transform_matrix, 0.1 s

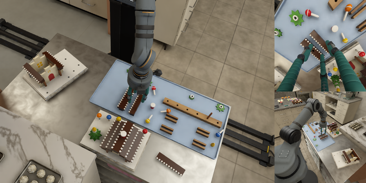R 540 334 71, -1 -1 -100, 0 100 -1, 56. Base. Camera 1063 495 1008, -50 -15 -85, -42 90 8
matrix: -1.000 -0.003 -0.005 0.540 -0.003 1.000 -0.012 0.334 0.005 -0.012 -1.000 0.071; gripper: 0.056
base: 0.000 0.000 0.000

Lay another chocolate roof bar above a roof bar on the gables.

matrix: -1.000 -0.002 -0.001 0.540 -0.002 1.000 -0.005 0.335 0.001 -0.005 -1.000 0.055
